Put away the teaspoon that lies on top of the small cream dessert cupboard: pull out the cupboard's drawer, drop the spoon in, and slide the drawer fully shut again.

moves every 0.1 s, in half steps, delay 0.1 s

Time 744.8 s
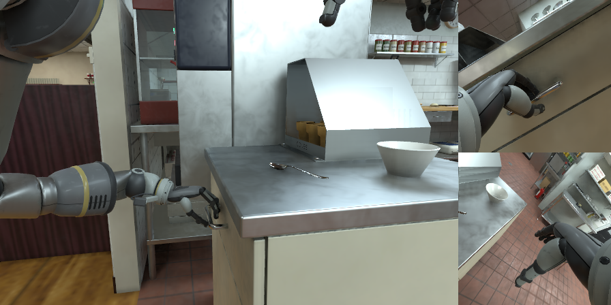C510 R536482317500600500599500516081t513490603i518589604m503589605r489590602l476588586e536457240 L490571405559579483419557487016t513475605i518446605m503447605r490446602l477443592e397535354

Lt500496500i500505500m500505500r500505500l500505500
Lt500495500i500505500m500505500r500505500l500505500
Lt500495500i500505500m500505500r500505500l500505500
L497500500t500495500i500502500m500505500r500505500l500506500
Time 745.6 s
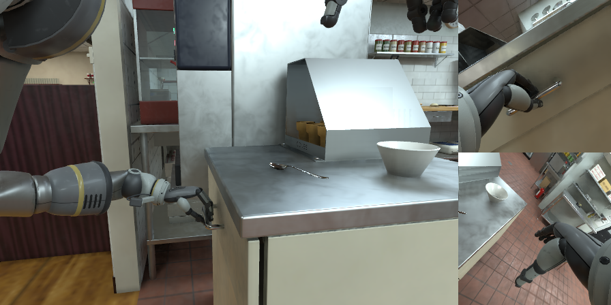C510 R536482317500600500599500516081t513490603i518589604m503589605r489590602l476588586e536458240 L487571404558579483419557488000t513466605i518451605m503456605r489458603l476452592e395534354

L421498490t505468480i499521490m501508495r501506497l502504499e430448503
L412496487t504470482m501507496r501506497l502505498e431446489
L406494487t504472483m500505498e447456474
L402494485m500505497r501503499e460466458
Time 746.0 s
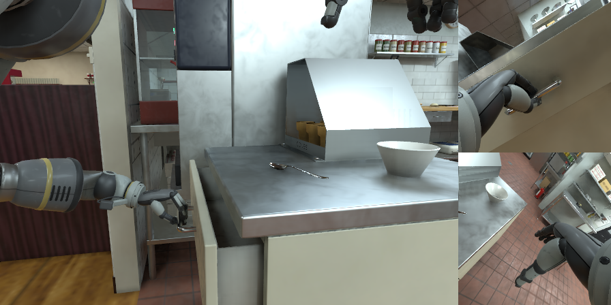C510 R536482318500600500599500516081t513490603i518589604m503589605r489590602l476588586e536458240 L471572402558580483419557488000t513463603i517454605m504460603r490461601l477453592e382524353

L400494486e466468458
L402494488e467466460
L405494488
L407494488
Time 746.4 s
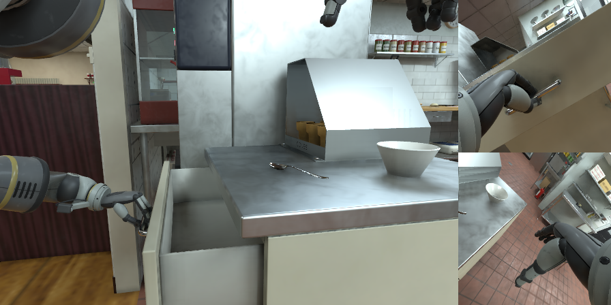C510 R536482318500600500599500516081t513490603i518589604m503589605r489590602l476588586e536457240 L450572398558579483419557488000t514463603i517454605m505460603r490461602l477454592e375518345

L420492491
L434492492
L452492495
L469492497
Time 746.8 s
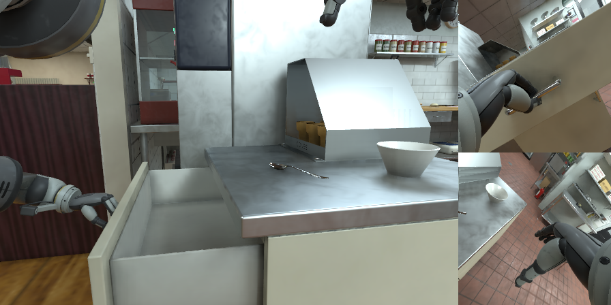C510 R536482317500600500599500516081t513490603i518589604m503589605r489590602l476588586e536458240 L435572396558579483419557488000t514463603i517455605m505460602r490461602l477454592e371513340

L484492500
hold
L497492503
hold
Lt502478489i500514494m500503499r500502499l501502499
L497492503t500492497i500505498m500501499r500501500l500501500
L494492502t500501500i499500500m500500499r500499500l500499500
L494492502i499500500m500499500
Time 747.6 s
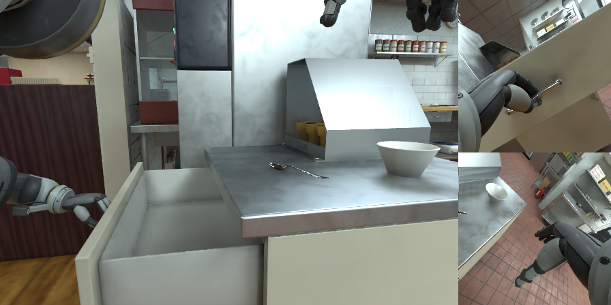C510 R536482318500600500599500516081t513490603i518589604m503589605r489590602l476588586e536458240 L432572396558579483419557488000t514464603i518454605m505460603r490461602l477454592e371512339

L494492502i499500500m500499500r500499500l500499500
Lt500499499i500499500m500499500r500499500l500499500
L496490501t500500499i500497499m500498499r500497500l500498500
L493478504t499505499i500493499m500491500r500493500l500493500
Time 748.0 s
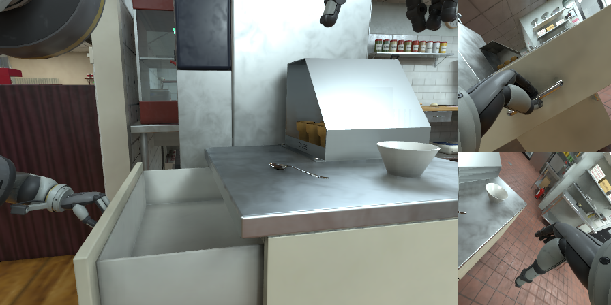C510 R536482317500600500599500516081t513490603i518589604m503589605r489590602l476588586e536458240 L432571396559579483419557487000t514468604i516452605m505457604r490459602l477452592e370512339

L487464506t499510500i501488500m500489500r500484500l499488499e483476501
L482446512t499511499i501489500m499484500r500481498l501491500
L484434518497500503500t500509500i501495501m499490501r500487499l500493500
L494422521495496507500t500504500m499496501r500495500
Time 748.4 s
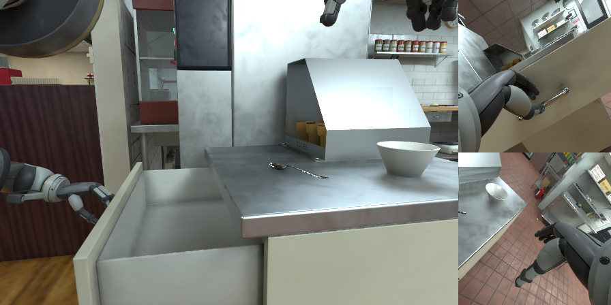C510 R535482317500600500599500516081t513490603i518589604m503589605r489590602l476588586e536457240 L429564397559579483419557487023t512478604i517441605m505444604r490444602l477441592e367507339

L506412523495492512500t500500501r500501501
L523408525494490515500e469434515
L542414525494490515500e471434531
L563430520494492515500e477442545
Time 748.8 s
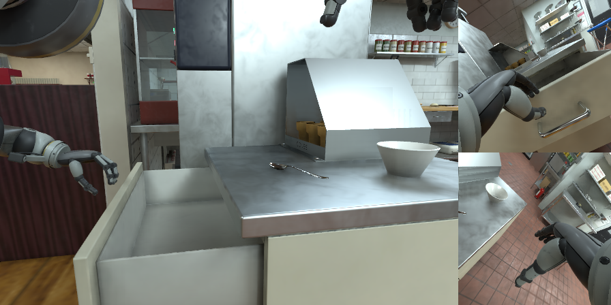C510 R536482317500600500599500516081t513490603i518589604m503589605r489590602l476588586e536458240 L430546402552583483415549481029t512482604i518440606m504440605r490439602l477438592e361496341

L579446518496492517500e484448562
L591462513496492517500e494462575
L601472510496490517500e506482583
L604478507496490517500e518496591
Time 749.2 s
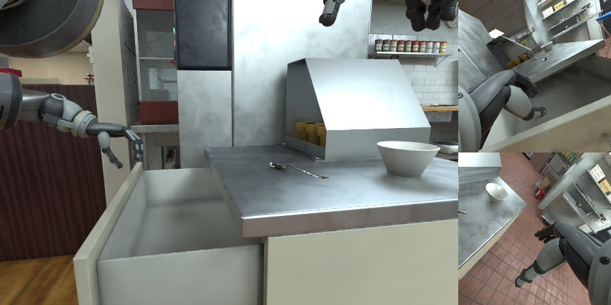C510 R535482317500600500599500516081t513490603i518589604m503589605r489590602l476588586e536458240 L446534406542589482411537474029t512481605i518440606m504440605r490440602l477438592e357484354

L605478505496490517500e530506600
L606480503496490517500e541524601
L606482503497490515500e556530606
L605484502498488517500e569532609
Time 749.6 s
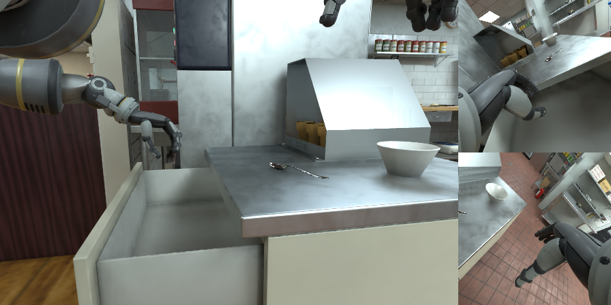C510 R536482317500600500599500516081t513490603i518589604m503589605r489590602l476588586e536458240 L468529407532593481409524468029t512481605i518440606m504440605r490440602l477438592e364486375

L604486500501486517500e586532608
L606488496504484517500
L606490493504482517500
L603490490506482516500
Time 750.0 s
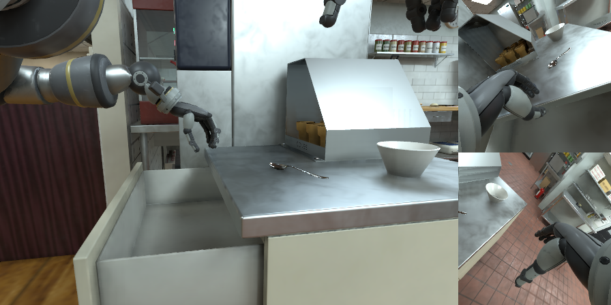C510 R536482317500600500599500516081t513490603i518589604m503589605r489590602l476588586e536458240 L491526407521596484409513459029t512481605i518440606m504440605r490440602l477438592e382492399

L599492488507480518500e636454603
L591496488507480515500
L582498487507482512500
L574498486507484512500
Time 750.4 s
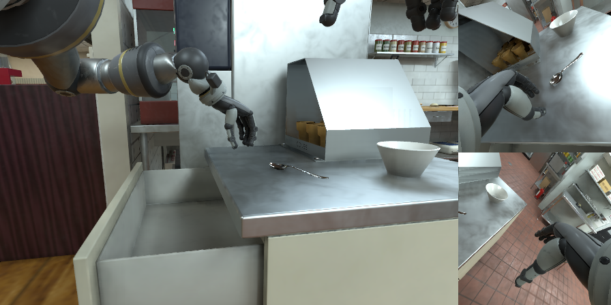C510 R536482317500600500599500516081t513490603i518589604m503589605r489590602l476588586e536457240 L512525405510599491415504447029t512481605i518440606m504440605r490440602l477438592e411484420

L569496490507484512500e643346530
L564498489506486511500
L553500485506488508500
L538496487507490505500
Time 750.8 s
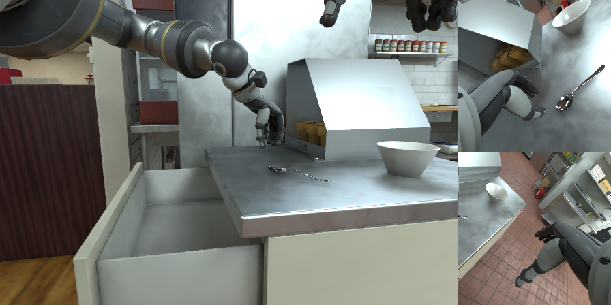C510 R536482317500600500599500516081t513490603i518589604m503589605r489590602l476588586e536458240 L527525403502600497421500438029t512481605i518440606m504440605r490440602l477438592e441455427

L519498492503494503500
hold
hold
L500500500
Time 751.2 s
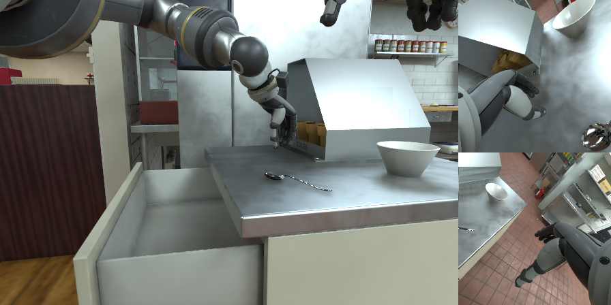C510 R536482317500600500599500516081t513490603i518589604m503589605r489590602l476588586e536458240 L532525401500600500425500434029t512481605i518440606m504440605r490440602l477438592e453447424

L500500497
L498502488
L494504477
L486508457
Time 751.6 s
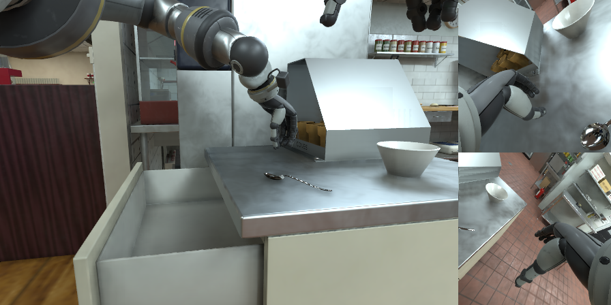C510 R536482317500600500599500516081t513490603i518589604m503589605r489590602l476588586e536458240 L532525400500600500425500434029t512481605i518440606m504440605r490440602l477438592e454447424

L482510440
L481512433
L481512436
L485508450
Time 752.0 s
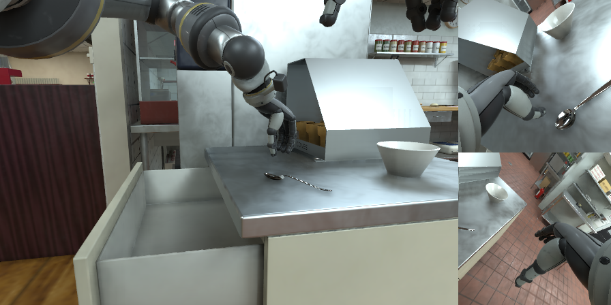C510 R536482317500600500599500516081t513490603i518589604m503589605r489590602l476588586e536458240 L528527389500600500425500434029t512481605i518440606m504440605r490440602l477438592e460445422

L492504468
L497502484
hold
hold
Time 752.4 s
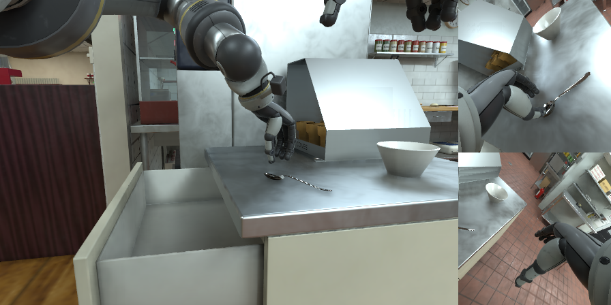C510 R536482317500600500599500516081t513490603i518589604m503589605r489590602l476588586e536458240 L526528381500600500425500434029t512481605i518440606m504440605r490440602l477438592e466444420

hold
L498514501
L498528501
L498534501
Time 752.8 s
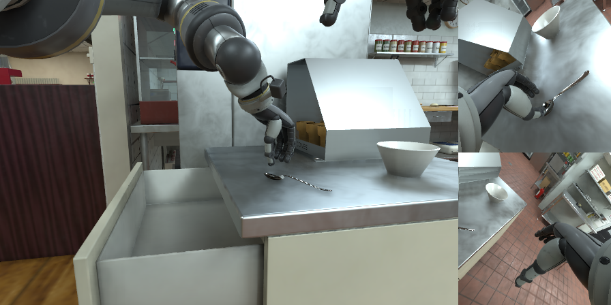C510 R536482317500600500599500516081t513490603i518589604m503589605r489590602l476588586e536458240 L526530381500600500425500434029t512481605i518440606m504440605r490440602l477438592e467444420

L497532500
L495526497
L493518495
L496510495
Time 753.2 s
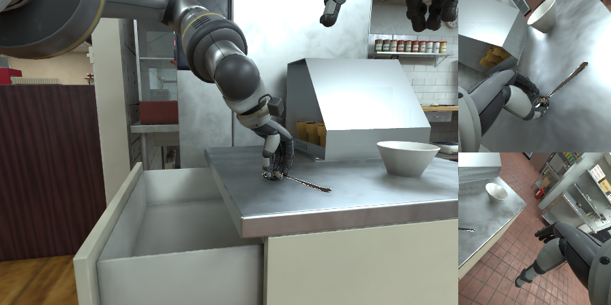C510 R536482317500600500599500516081t513490603i518589604m503589605r489590602l476588586e536458240 L525536381500600500425500434029t512481605i518440606m504440605r490440602l477438592e470447419

hold
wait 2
Lt501496500i500505500m500503500r500503500l500504500
Lt500495500i500506500m500504500r500505500l500505500
L502502499i500507499m500504500r500505500l500505500
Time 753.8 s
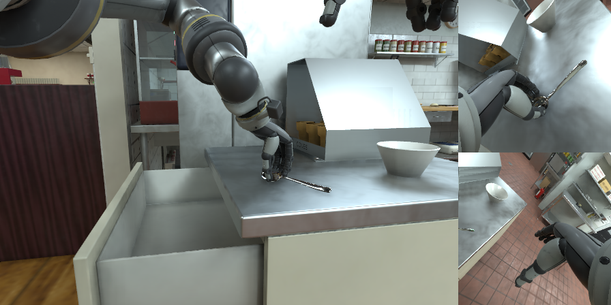C510 R536482317500600500599500516081t513490603i518589604m503589605r489590602l476588586e536458240 L525537380500600500425500434027t512480605i518441606m504441605r490440602l477439592e471448419

Lt500495500i500507499m500504500r500505500l500505500
Li500506500m500504500r500505500l500505500
Lt501495500m500504500r500505500l500505500
Lt501495500i500505500m500504500r500505500l500505500
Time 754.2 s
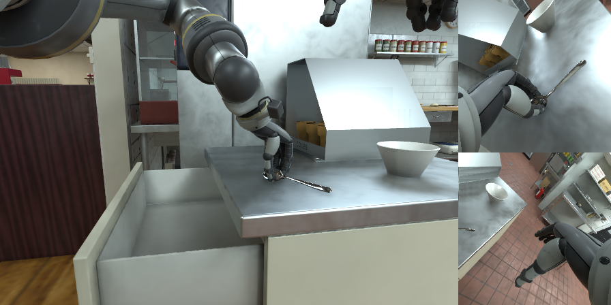C510 R536482317500600500599500516081t513490603i518589604m503589605r489590602l476588586e536458240 L525537380500600500425500434016t512476605i518449605m504446605r490447602l477446592e471447419

Lt501494500i500506500m500504500r500505500l500505500
Lt500494500i500506500m500505500r500505500l500505500
Lt500498499i500500499m500505500r500505500l500505500
Li500499499m500505500r500505500l500504500
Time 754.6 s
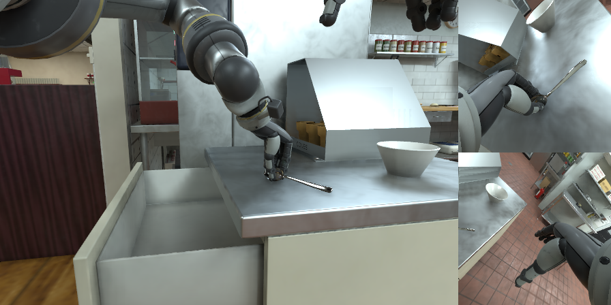C510 R536482317500600500599500516081t513490603i518589604m503589605r489590602l476588586e536458240 L525537380500600500425500434007t512472605i518454606m504451605r490453602l477452592e471447419

Lm500505500
Lt501490498i500506499m500501499
Lt503477491i499513495m500503497r500502500l500502500
Lt505468483i498519491m500506495l500502500
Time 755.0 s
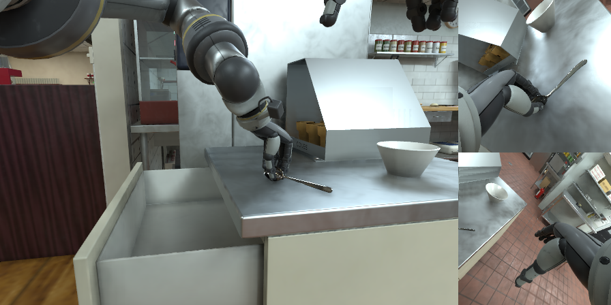C510 R536482317500600500599500516081t513490603i518589604m503589605r489590602l476588586e536458240 L525537380500600500425500434003t512471604i518454605m504456605r490458602l477456592e471447419

L500500500t505469482i498519490m500508495
L499488498t505471483i498520489m501509495r501506497
L497472500t505472484
L493456501
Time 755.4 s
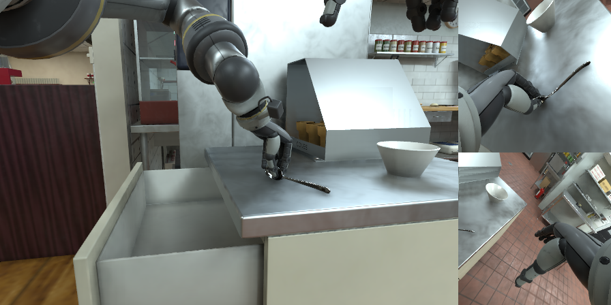C510 R536482317500600500599500516081t513490603i518589604m503589605r489590602l476588586e536458240 L525536380500600500425500434000t512465603i518456605m503455604r490459603l477458592e471447419

L487450500
L486458499
L489470499
L493484498
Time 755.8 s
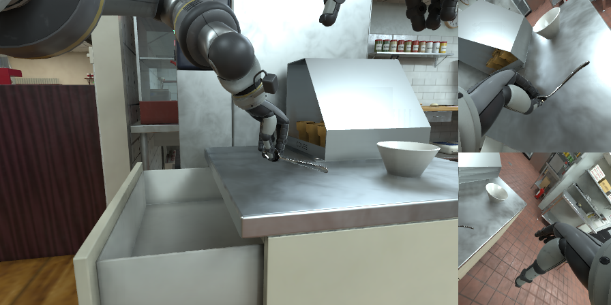C510 R535482317500600500599500516081t513490603i518589604m503589605r489590602l476588586e536458240 L523527380500600500425500434000t513465603i518456605m505455604r490460602l477458592e464444421

L497496500
hold
hold
L493502516494502505500
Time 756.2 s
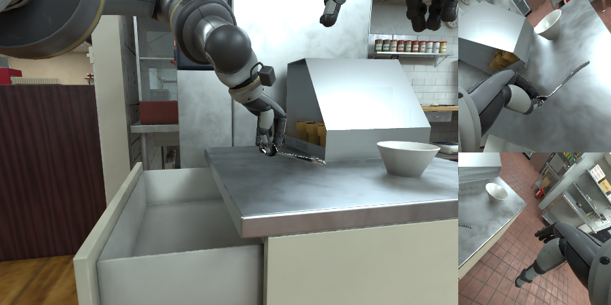C510 R536482317500600500599500516081t513490603i518589604m503589605r489590602l476588586e536458240 L522525380500600500425500434000t513465603i518456605m505455604r490460602l477458592e462443421

L481502531489506512500
L460502546486512514500
L444500551486514514500
L437502546486514511500
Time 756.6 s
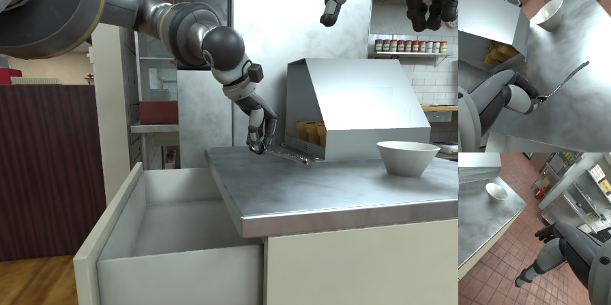C510 R536482317500600500599500516081t513490603i518589604m503589605r489590602l476588586e536458240 L515525387491599492421488439000t513465603i518456605m505455604r490460602l477458592e449449426

L439502540489514509500e365654487
L438504538490514510500e388626468
L425502544493514511500e388604452
L413500548492516509500e390592438
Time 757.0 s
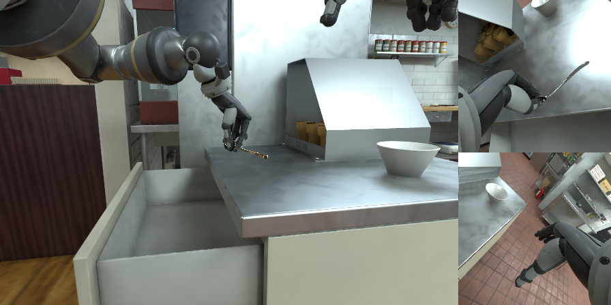C510 R536482317500600500599500516081t513490603i518589604m503589605r489590602l476588586e536457240 L502525396483597485417478449000t513465603i518456605m505455604r490460602l477458592e419478424

L403508549494516508500e389572428
L403522543497516505500e397548425
L420550529498516504500
L442576517500516503500
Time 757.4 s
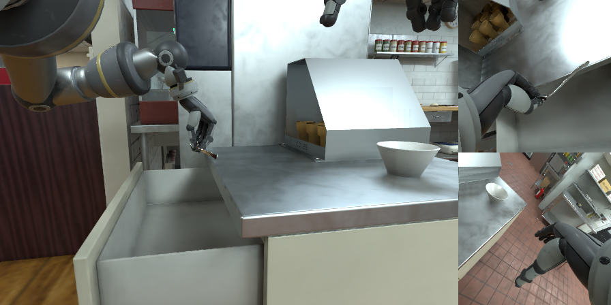C510 R536482317500600500599500516081t513490603i518589604m503589605r489590602l476588586e536458240 L481528405477596483413472460000t513465603i518456605m505455604r490460602l477458592e396495409

L465596505501516502500
L481604495503514500500
L488606489506510498500
L490604488506504495500
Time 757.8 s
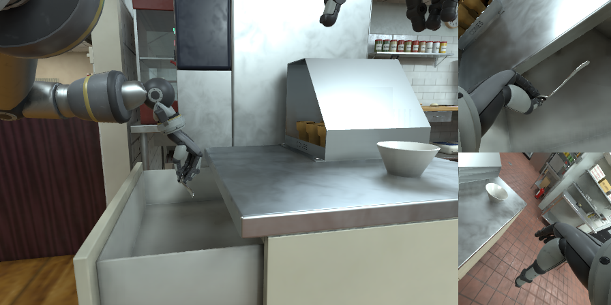C510 R536482317500600500599500516081t513490603i518589604m503589605r489590602l476588586e536458240 L474549406475596487409472469000t513465603i518456605m505455604r490460602l477458592e386499399

L490598488508500494500
L491588489508500494500
L492568491506500495500
L494550492505498496500
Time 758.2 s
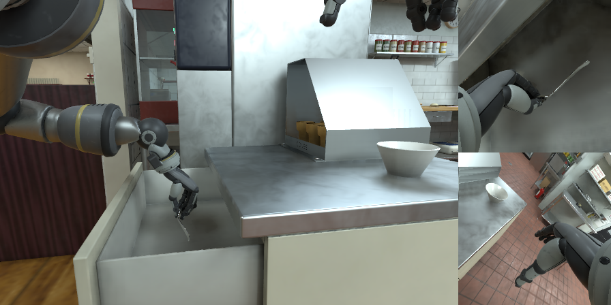C510 R536482317500600500599500516081t513490603i518589604m503589605r489590602l476588586e536458240 L472570404478597492408477469000t513465603i518456605m505455604r490460602l477458592e384506391

L496538495t504473485i498521489r501505497
L497530500500500497500
L498518501
L500506500
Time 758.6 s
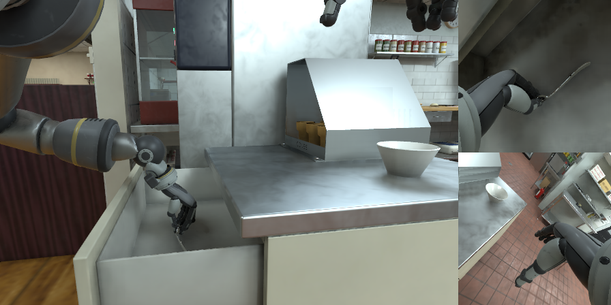C510 R536482317500600500599500516081t513490603i518589604m503589605r489590602l476588586e536458240 L471577403480598493407479468000t513465603i518456605m505455604r490460602l477458592e383509387

hold
hold
Lt502484493i499512495m499505498r501503499
L500498500t500498500i500501500m500501500r500501500
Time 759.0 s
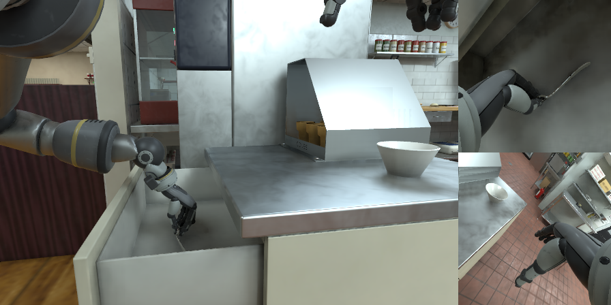C510 R536482317500600500599500516081t513490603i518589604m503589605r489590602l476588586e536458240 L471578403481598493407479468000t513465603i518456605m505455604r490460602l477458592e383510387

L500496500t500501500i499500500m500499500r500499500l500499500
L500494500i499500500
L500482500t500500499i499500499m500499499r500498500l500498500
L500466500t500500499i500499499m500499499r500498500l500498500
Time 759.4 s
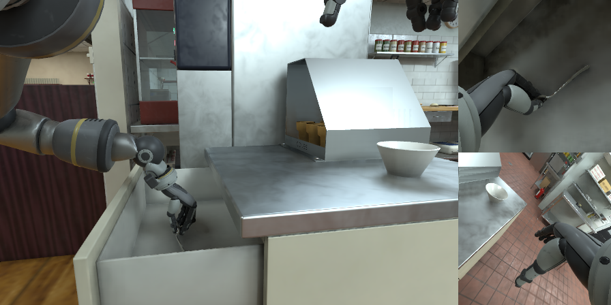C510 R536482317500600500599500516081t513490603i518589604m503589605r489590602l476588586e536458240 L471577403481598493407479468001t513467603i518454606m505454604r490460602l477457592e383509387

L500442503496502501500t500504499i500495499m501496500r500495500l500495500
L498422507493506501500t500510501i500488499m500491501r500492500l500490500
L492414512492508491500t500512501i500488499m499489501r500488500l499488500
L484410516493510479500t500508501i500493500m498493501r500492500l499490500
